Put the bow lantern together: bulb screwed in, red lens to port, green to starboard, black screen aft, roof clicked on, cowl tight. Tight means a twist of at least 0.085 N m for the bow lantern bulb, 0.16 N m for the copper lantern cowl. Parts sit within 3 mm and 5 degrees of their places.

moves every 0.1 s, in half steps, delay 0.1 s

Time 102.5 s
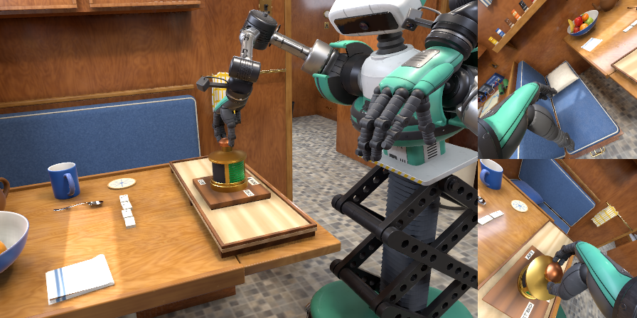C518 R487571508501600500457500590043t514517624i525574625m507576625r490543556l478541551e513501565 L555541387500600500593500536096t515512623i521394624m504394625r487393622l472396602e630558389

R505460526500478500500i499510500r500498504l500499504
R508456537500468500500i500504500r500497504l500499503e522478560
R509456551500456500500r500498504l500500502
R511460563500446500500
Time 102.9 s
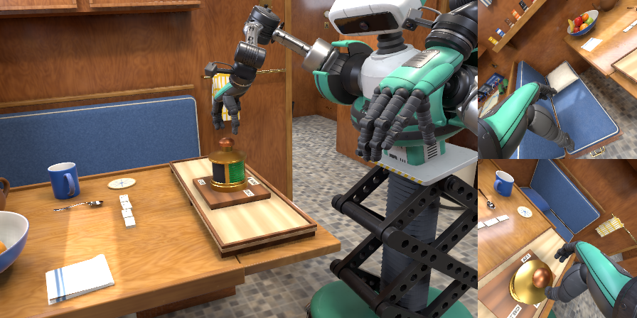C518 R488561515500600500438500578063t515508624i524586625m507585625r490539562l478539556e518497578 L555541387500600500593500536096t515512623i521394624m504394625r487393622l472396602e630558389

R513464569500438500500l501500502
R514464573502436500500r500501502
R515466567502442500500l500500502
R512470557500450500500l500500502
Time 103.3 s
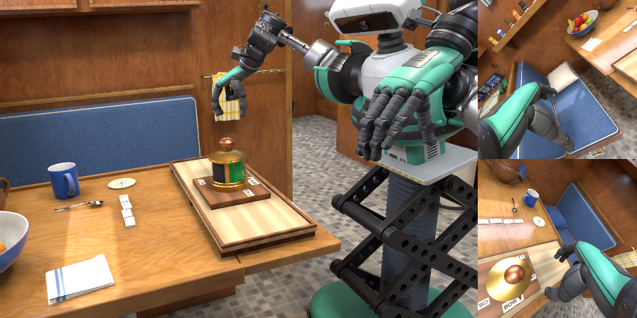C518 R490555528500600500413500549063t515508624i524586625m507586625r490540565l479539558e524501597 L555541387500600500593500536096t515512623i521394624m504394625r487393622l472396602e630558389

R509478543500460500500e536558571
R505484530502472500500r500500501e521550548
R504492518502486500500
hold
